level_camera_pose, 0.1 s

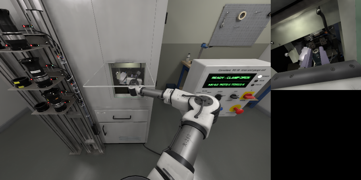R -11 338 700, -1 5 100, 99 15 1, 24. Base. Head 0 34. Camera 624, 0 57 82, 100 0 0
R497585425499505600599515501024 B500500500 E500500

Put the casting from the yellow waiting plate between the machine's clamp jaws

R497584432499505600599515501000
